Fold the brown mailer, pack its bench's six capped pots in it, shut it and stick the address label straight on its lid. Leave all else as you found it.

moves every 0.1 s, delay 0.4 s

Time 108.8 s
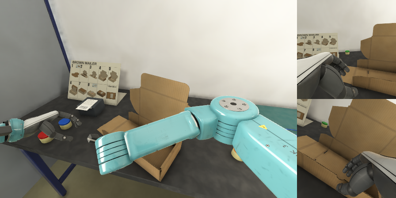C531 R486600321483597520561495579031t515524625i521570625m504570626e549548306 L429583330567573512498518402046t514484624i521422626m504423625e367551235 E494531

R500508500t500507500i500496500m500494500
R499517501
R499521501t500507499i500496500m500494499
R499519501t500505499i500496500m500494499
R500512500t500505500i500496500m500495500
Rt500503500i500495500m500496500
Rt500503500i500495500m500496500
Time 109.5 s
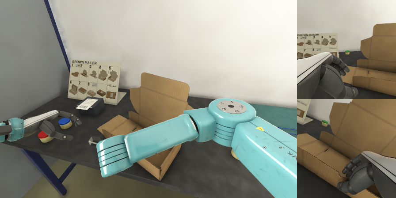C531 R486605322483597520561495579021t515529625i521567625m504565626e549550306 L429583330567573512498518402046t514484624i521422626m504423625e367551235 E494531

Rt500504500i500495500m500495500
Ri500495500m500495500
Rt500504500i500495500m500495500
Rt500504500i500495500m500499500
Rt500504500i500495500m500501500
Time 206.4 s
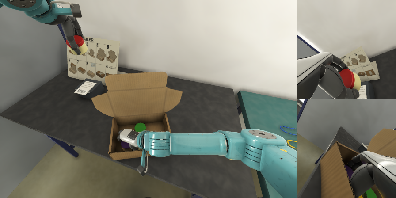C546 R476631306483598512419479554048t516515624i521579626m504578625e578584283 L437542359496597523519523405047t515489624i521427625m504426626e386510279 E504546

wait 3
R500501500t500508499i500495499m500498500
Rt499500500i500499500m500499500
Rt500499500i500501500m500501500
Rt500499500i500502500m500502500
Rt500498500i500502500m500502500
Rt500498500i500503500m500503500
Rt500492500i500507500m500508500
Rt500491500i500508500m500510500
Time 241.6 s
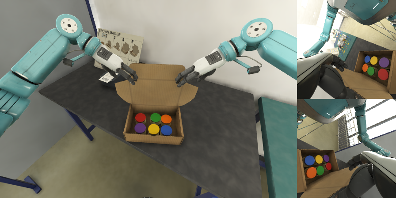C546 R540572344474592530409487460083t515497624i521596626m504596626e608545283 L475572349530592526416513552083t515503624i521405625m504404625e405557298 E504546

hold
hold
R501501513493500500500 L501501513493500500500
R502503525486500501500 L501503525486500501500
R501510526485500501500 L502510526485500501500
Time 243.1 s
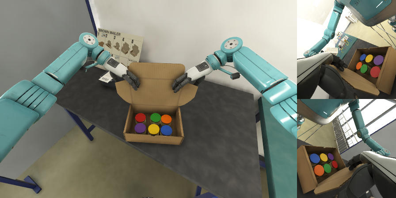C546 R540590352472595512409477466083t515497624i521596626m504596626e591556292 L475590357529595507415523547083t515503624i521405625m504404625e420559304 E504546

R498498492501518504500t501501500m499500499 L501498492499482495500t501500500
R498498492500517505500t502500500 L501498492500482495500t502500500
R496498493500517505500 L502497492500482496500
R495498493501518504500t503500500m498500500 L504498493500482496500m498500500
R493498493501518504500 L506498493500482495500t503499500
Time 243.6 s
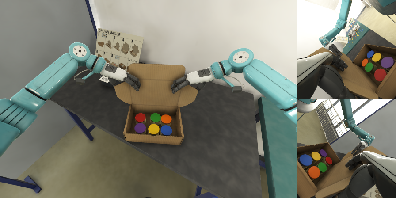C546 R539590348472594521404472495083t514497624i521596626m505596625e605562281 L476590353531594516406528519083t514503624i521405625m505404625e405567295 E504546

R491498493501518504500m498501500 L508498492500483495500m498499500
R488499494500518504500 L511499492500483496500m498498500
R483499494500517504500 L516500491499482496500
R478498495500516504500 L522499491499484496500
R472498498500510503500m499502501e490506510 L527499494500491497500m499497500
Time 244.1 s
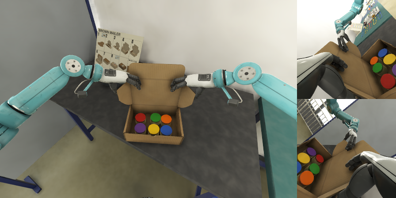C546 R537589345473591531410465525083t515497624i521596626m504595625e615563271 L478589349531591527407535488083t515503624i521405625m505405625e395571286 E504546

R471499501500503502500t503502501 L528499497500497499500t503499500
R481500502m500502500 L519500499
R495499500500499500500t503503501 L505499500500501501500t504498501
R510492497500493498500t502504501m501501500 L490492499500507502500t503497501m500499500
R520483495500486496500t500508501i500497500m501498500 L479483498500514503500m501500500
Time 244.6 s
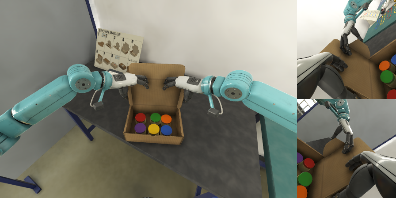C546 R526588343476590537420460545085t514496624i521596626m503596625e615564271 L488588345530589534415541467084t514503624i521405625m503404625e395574284 E504546

R521471496499483496500t499514501i500493501m501495500 L479471498500518503500t501497501m501501500
R517464497499483497500t499517501i500491501m500494500 L483464499500516503500
R514465495498493499500t499495499i500503499m500501500 L486466497498506502500t500497500e494477506
R513472492496505500500t500488499 L486473494496495502500t499498500
R512481491495513500500t500488499 L487481492495487501500t498501499
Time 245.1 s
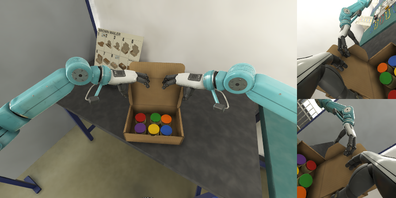C546 R527584341475590535415462537082t516498625i521595626m504597625e615560272 L487584345530590531411538476085t517503624i521405625m503403625e395571286 E504546

R510488492495517501500t500496499 L489488493495483499500
R509492492495518501500 L490492494495482499500
R509492492496518501500 L490493494495482499500t499501500
R509492492496518502500 L490492494496482499500
R509492492495518502500 L490493494496482499500
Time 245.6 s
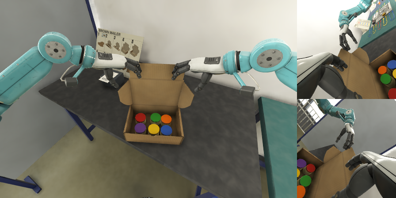C546 R535569338476593529414466538083t515497625i521595625m504595625e619551271 L478568342527593525409534475082t516501624i521405625m504403625e391560287 E504546

R509493493495518501500 L491493494495482499500
R509492493496518501500 L490492494495482500500
R508492492496518502500 L490491494495482499500
R509492492496518502500 L490492494495482499500
R509492493495518501500e500490502 L490492494496482499500
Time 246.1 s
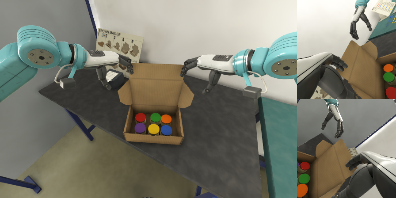C546 R540565334483594528431468564083t515498624i521596625m504596625e623547266 L473565339521594526422533446083t515502624i521405625m504403625e386557283 E504546

R508492493496517501500 L491493494496484500500
R505496495497510501500 L495496496497490500500
R502499499499503500500 L498499499499496500500
L500500500
R499500500500500500500
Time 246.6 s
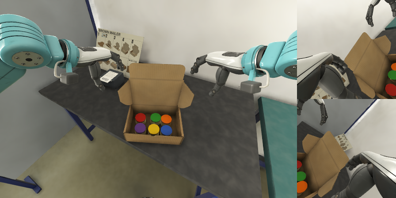C546 R545560329490596525460473588083t515498624i521596625m504596625e623544266 L467560335514596524448528419083t515502624i521405625m504403625e385554284 E504546

hold
hold
R492483506498503499500t500504500i500496500m500497500 L494513506495505496500t500496500i500504500m500503500
R483468514496507499500t500510500i500490500m500492500 L487525512491509491500t500491500i500510500m500509500
R469473524493511499500t500513500i500487500m500488500 L481530516490510489500t500488500i500512500m500512500
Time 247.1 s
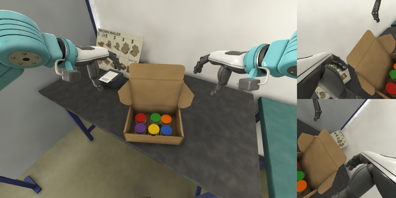C546 R546560329491596525466474590083t515498624i521596625m504596625e623543266 L466560334513597523453526416083t515502624i521405625m504403625e386552285 E504546

R461487531492515499500t500513500i500487500m500488500 L482529516490511489500t500495500i500506500m500506500
R459494535491517498500t500512500i500489500m500488500 L484529515490511489500t500495500i500503500m500505500
R459495535491517498500t500504500i500495500m500495500e438477536 L485527514491509490500i500503500m500501500
R457495535492517499500t500502500i500496500m500495500 L489517509495505493500t500492500i500506500m500502500
R460495532493516499500t500503500 Lt500499500i500501500
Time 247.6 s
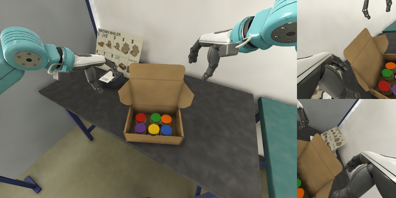C546 R537550336494598518477481595061t515508624i521584625m504586625e613537279 L461570339526596508445522419063t515493624i521415625m504413625e381556278 E504546

R476498520496510499500t500502500m500498500 Li500498500m500502500
Rt500501500m500499500
Rt500503500i500498500m500498500
Rt501509499i500494499m500496499 L501500500
R499500501t500501500i500501500m500500499
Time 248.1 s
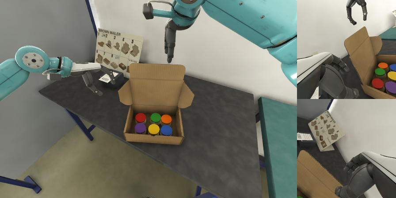C546 R516547352500600502506498600043t515517624i521575625m504576625e580526297 L457578343538592495439521423055t515488624i521419625m504416625e380560274 E504546

Rm500501500
R500500500
hold
R500502500t500503500i500498500m500498500
R500508500t500505500i500496500m500495500
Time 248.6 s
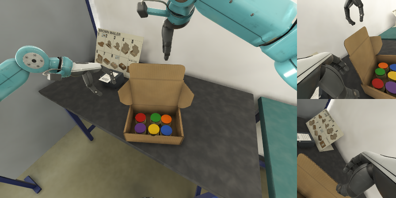C546 R515547353500600503507497600037t515522624i521573625m504574625e576526298 L457579343538592495440521423057t515489624i521417625m504417625e380560274 E504546

R500516499
R500519499t500504500i500496500m500495500
R500519499t500504500i500496500m500495500
R500520498i500496500m500495500
R500520498t500504500i500496500m500495500
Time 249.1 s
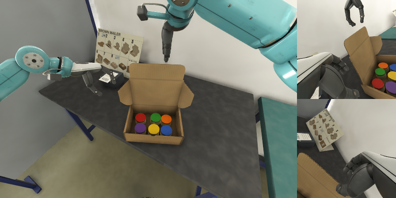C546 R515550353500600503507497600034t515523624i521572625m504572625e576527298 L457578343538592495440521423057t515489624i521417625m504417625e380560274 E504546

R500519499t500504500i500496500m500495500
R500518499t500504500i500496500m500495500
R500511499t500504500i500496500m500495500
R500504500t500504500i500496500m500495500
Rt500504500i501496500m500495500
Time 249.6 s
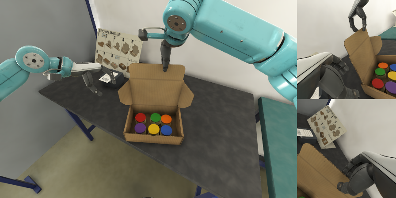C546 R515559352500600503507497600024t515527624i521567625m504565625e578533298 L457578343538592495440521423057t515489624i521417625m504417625e380560274 E504546

Rt499504500i501496500m500495500
Rt499504500i500496500m500495500
Rt500504500i500496500m500495500
Rt500504500i500495500
Rt500501500i500495500m500499500
